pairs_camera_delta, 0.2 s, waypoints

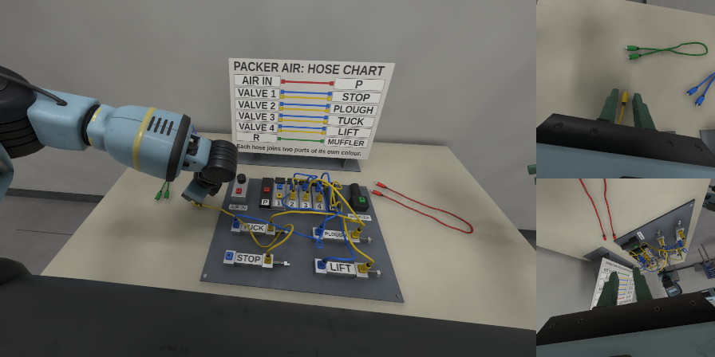R 551 -8 361, -67 19 72, -43 69 -58, 25. L -224 42 531, -60 37 71, 27 -74 62, 26. Base. Head 5 50. Camera 523, 0 -64 -76

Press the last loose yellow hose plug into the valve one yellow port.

R: position x=+0 y=+0 z=+0 | L: position x=-7 y=+2 z=+17 rotation rx=+0.8 ry=-2.7 rz=+3.0 | base forward=+0 left=+0 turn_left=+0.0
